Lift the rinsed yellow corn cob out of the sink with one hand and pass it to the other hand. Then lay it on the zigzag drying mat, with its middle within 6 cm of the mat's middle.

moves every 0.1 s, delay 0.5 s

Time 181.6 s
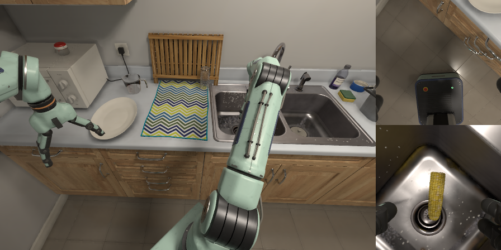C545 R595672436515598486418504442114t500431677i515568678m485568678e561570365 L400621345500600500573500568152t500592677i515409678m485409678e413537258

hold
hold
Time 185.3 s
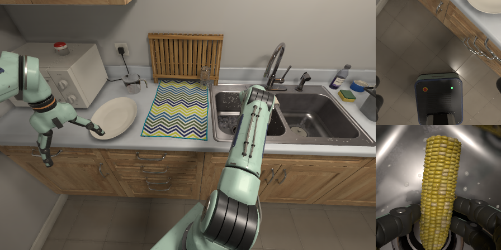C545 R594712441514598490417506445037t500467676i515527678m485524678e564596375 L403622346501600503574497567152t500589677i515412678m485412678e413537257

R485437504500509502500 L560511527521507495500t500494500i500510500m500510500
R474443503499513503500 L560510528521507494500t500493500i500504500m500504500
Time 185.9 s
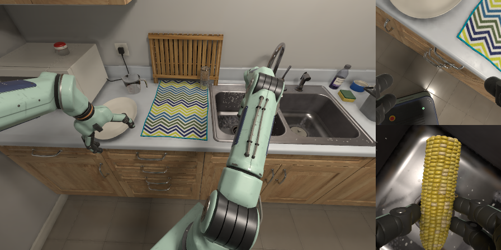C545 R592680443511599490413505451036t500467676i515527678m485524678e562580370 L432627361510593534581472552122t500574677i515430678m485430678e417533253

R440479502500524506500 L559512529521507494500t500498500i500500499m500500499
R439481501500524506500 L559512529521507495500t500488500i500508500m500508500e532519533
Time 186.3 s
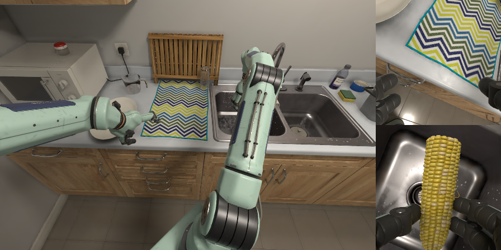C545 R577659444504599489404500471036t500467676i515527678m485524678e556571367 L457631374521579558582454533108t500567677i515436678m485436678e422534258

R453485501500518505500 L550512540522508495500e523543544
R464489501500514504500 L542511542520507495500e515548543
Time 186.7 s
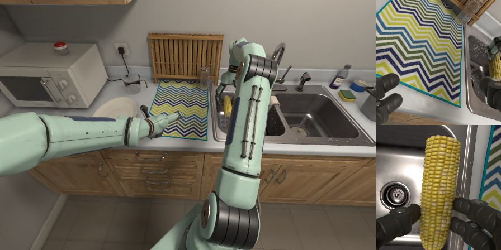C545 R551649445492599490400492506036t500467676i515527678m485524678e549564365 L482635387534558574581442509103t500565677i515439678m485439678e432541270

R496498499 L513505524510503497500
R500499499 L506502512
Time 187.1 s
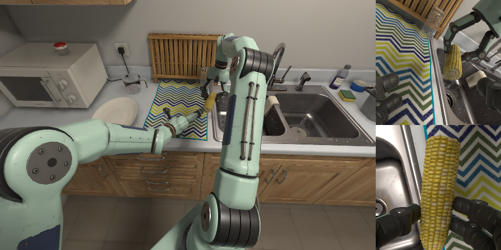C545 R531644446483598494406486532036t500467676i515527678m485524678e543558362 L504639403545532583576438482105t500565676i515437678m485437678e442557287

hold
hold
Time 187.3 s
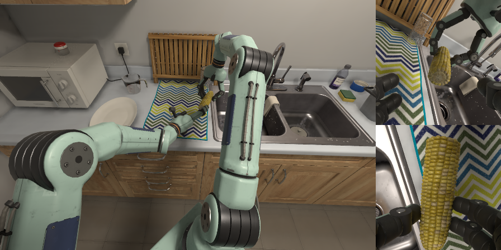C545 R528642446482598495408485536036t500467676i515527678m485524678e543557362 L509640410549522584574438473105t500565676i515437678m485437678e444566293

hold
hold
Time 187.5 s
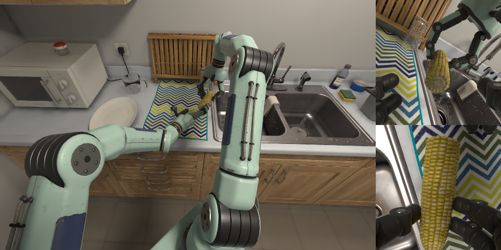C545 R528642446481598495408484536036t500467676i515527678m485524678e543557362 L511641414551518584573438470105t500565676i515437678m485437678e443570296

R500500499
hold
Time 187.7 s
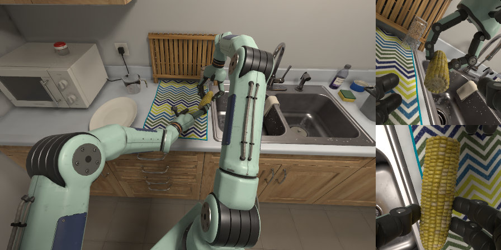C545 R528642446481598495408484536036t500467676i515527678m485524678e543557362 L511640414551518584573438470105t500565676i515437678m485437678e443570296

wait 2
L504501506500501500500t500495500i500504500m500504500
L508502513499502501500t500492500i500507500m500507500
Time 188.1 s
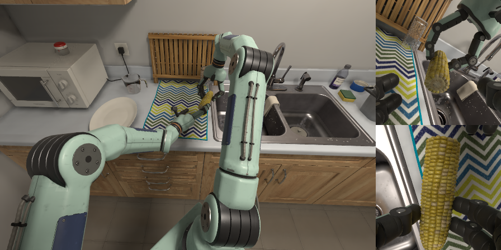C545 R528642446481598495408484536036t500467676i515527678m485524678e543557362 L511641414551518584573438470105t500565676i515437678m485437678e443570296

L513504521498502501500t500489500i500510500m500510500
Ri500478492 L517504526498502501500t500491500i500511500m500511500e510523511
L518505528498502501500t500494500i500511500m500511500e513528513
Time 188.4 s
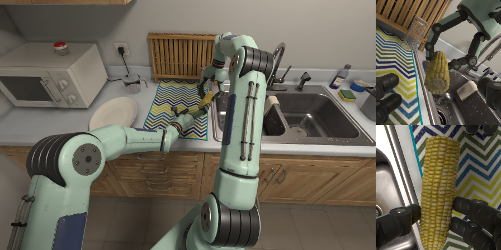C545 R528642446481598495408484536036t500467676i515527678m485524678e543557362 L511641414551518584573438470105t500565676i515437678m485437678e443570296

L517505526t500496500i500511500m500511500e513528511
L513505520500501500500t500495500i500512500m500512500e511525509
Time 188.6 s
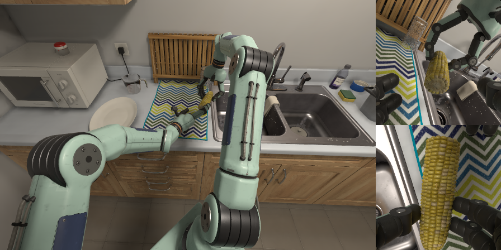C545 R528642446481598495408484536036t500467676i515527678m485524678e543557362 L512641415551518584572438469103t500564676i515438678m485438678e444571297

L509503514t500492500i500512500m500512500
L504501507t500490500i500512500m500512500
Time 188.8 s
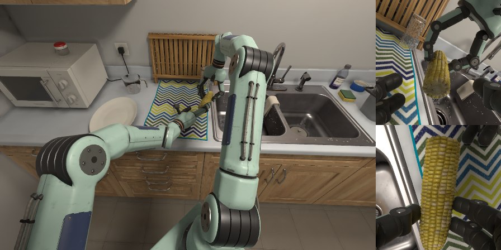C545 R528642446481598495408484536036t500467676i515527678m485524678e543557362 L514642419552519583572438469091t500557676i515443678m485443678e445575298

Lt500489500i500511500m500511500
Lt500489500i500511500m500511500
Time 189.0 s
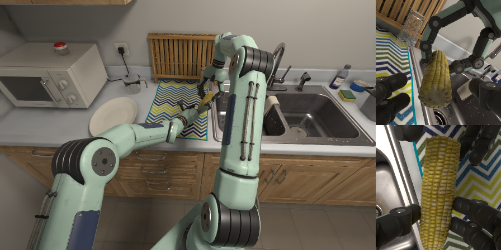C545 R528642446481598495408484536036t500467676i515527678m485524678e543557362 L518643425553521582572439469080t500552676i515450678m485450678e447581301

Lt500489500i500511500m500512500
Lt500489500i500499500m500498500
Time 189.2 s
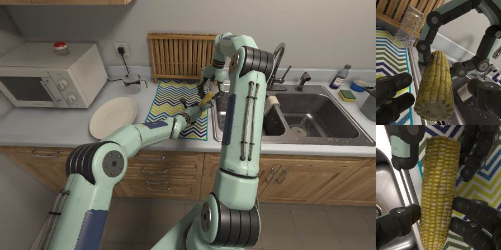C545 R528643446481598495408484536036t500467676i515527678m485524678e543557362 L521644430554521581572438468071t500550676i515457678m485457678e450586303

Lt500499500i500501499m500501499
Lt500491497i500510497m500510497
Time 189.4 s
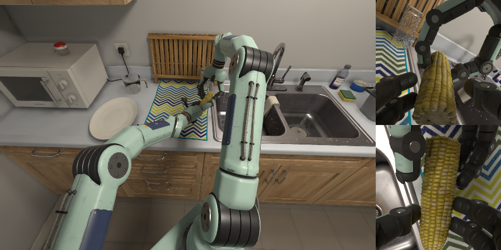C545 R528643446481598495408484536036t500467676i515527678m485524678e543557362 L522645432554521581572439468057t500544676i515464678m485464678e451589304

Lt500483494i500521494m500521494
Lt500474490i500525492m500525492
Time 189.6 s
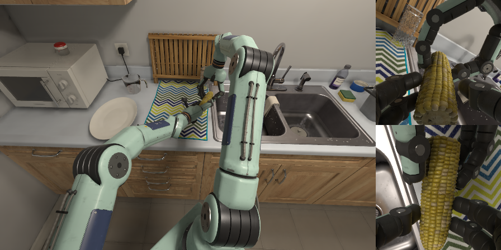C545 R528643446481598495408484536036t500467676i515527678m485524678e543557362 L522645432554521581572439468045t500537676i515470678m485470678e451589304

hold
Rt500521494i500483495m500484495 Lt500473490i500524492m500524492
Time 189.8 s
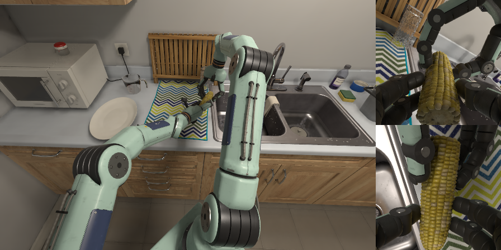C545 R528642446481598495408484536036t500467676i515527678m485524678e543557362 L522645432554521581572439468038t500533677i515472679m485472679e451589304

R499500501t500507498i500494498m500494498 L500499500
R497501501t500499500i500501500m500501500 L500499501
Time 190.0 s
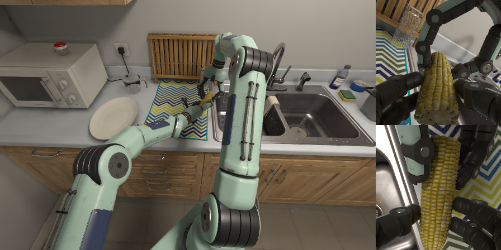C545 R528643446481598495408484536036t500467676i515527678m485524678e543558362 L522645432554521581572439468038t500532677i515471678m485471678e451589304

R496501502 L499499501
R496501502i500501500m500501500 L498499501500500500500
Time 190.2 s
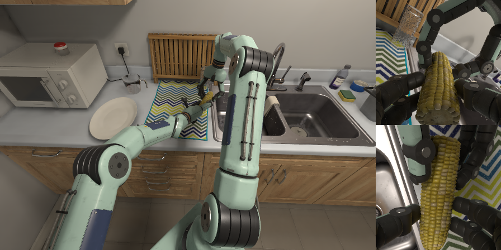C545 R528643446481598495408484536036t500467676i515527678m485524678e543557362 L522645432554521582572438468035t500531676i515473678m485473678e451589304

R496500501t500501500i500501500m500501500 L497498502
R496499501t500499500i500503500m500503500 L497499502
R497492502t500494500i500509500m500509500 L497499502
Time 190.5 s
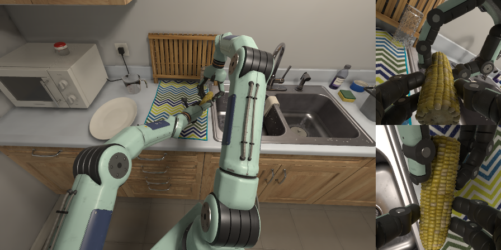C545 R528643446481598495408484536038t500465676i515527678m485524678e543558362 L522645432554521582572438468035t500531676i515473678m485474678e451589304

R499483503t500489500i500512500m500515500 L495500502500500501500
R501472503t500486499i500514500m500516500 L490501506501499504500
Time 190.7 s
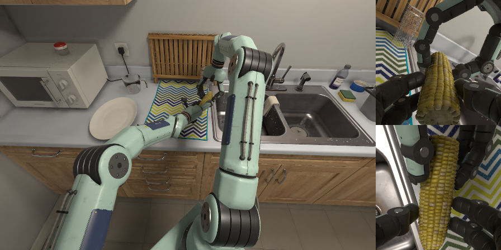C545 R527643446481598495408484536041t500463676i515528678m485525678e543558362 L522645432554521582572439469035t500531676i515473678m485474678e451590304

R503467500t500488500i500513500m500514500 L483501510503497508500
R511470491t500490500i500512500m500512500 L476502515505495513500
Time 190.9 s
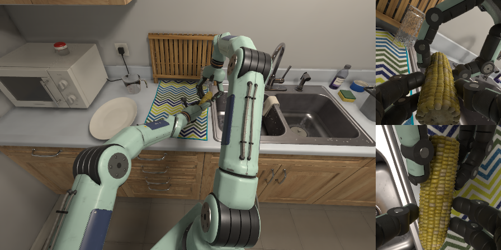C545 R526643447481598495408484536042t500463676i515528678m485526678e542558363 L521645433554522582572438469035t500531676i515473678m485474678e450590304

R520477481t500491501i500512500m500512500 L470503520506493518500
R526484474t500494500 L464504524507492522500
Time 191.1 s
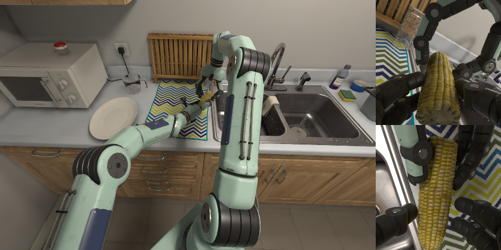C545 R526641447481598495408484536051t500459676i515533678m485531678e542559363 L521645433554522582572439469035t500531676i515474678m485474678e450590304

R525489474t500498500 L460505526507491524500e531511499
R520493479t500501500 L459509527507491524500e532521500
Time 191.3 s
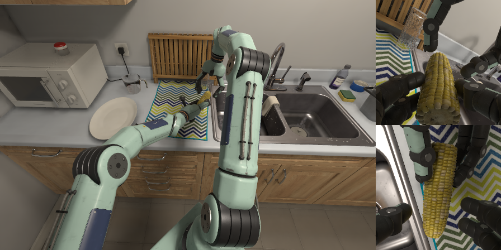C545 R526635448481598495408484536069t500450676i515542678m485541678e541558363 L518646435552523582575442469035t500531676i515474678m485474678e449591304

R514495486t500502500 L463511526508491522500
R507498493t500502500 L471519520506493517500
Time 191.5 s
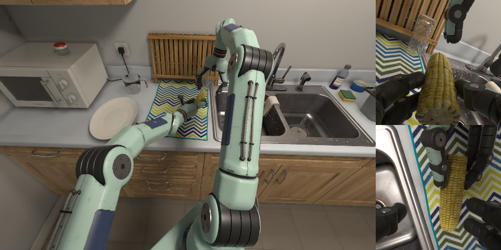C545 R529629446481598495408484536082t500444676i515549678m485548678e542556361 L513647438546525585582451470035t500531676i515474678m485474678e452590304

L481525513504495511500
L489527508503497506500
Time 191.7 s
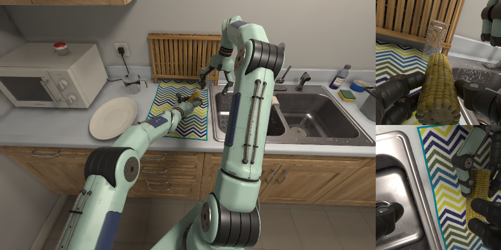C545 R534626440481598496408484536091t500440677i515554678m485554678e544551356 L504648444537528589590467472035t500531676i515474678m485474678e456591304

L495525504
R500499499 L497522502
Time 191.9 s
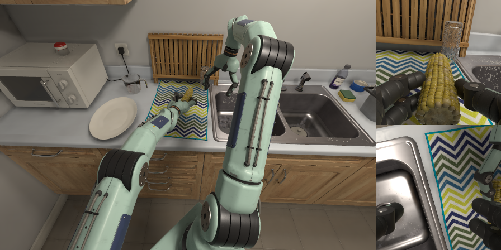C545 R538624436481598496408484536091t500441677i515555678m485555678e547547352 L495650450527529592596484477035t500531676i515474678m485474678e461595304

L497518501
L498511500
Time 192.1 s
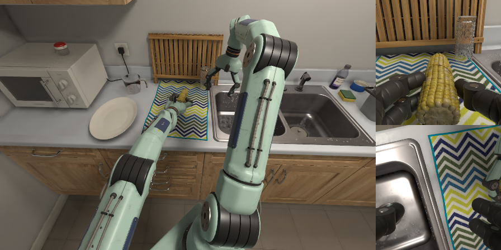C545 R540624435481598495408484536090t500442677i515555678m485555678e548546350 L490654453520528594598496480035t500531676i515474678m485474678e465603305

hold
hold
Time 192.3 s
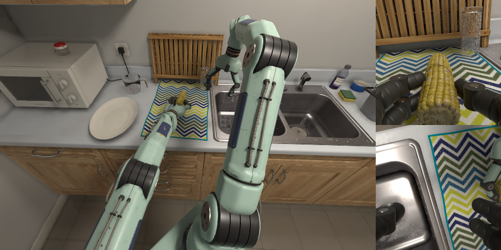C545 R540624435481598495408484536090t500442677i515555678m485555678e548546350 L488660455518527594598500481035t500531676i515474678m485474678e466610305

hold
L500499500
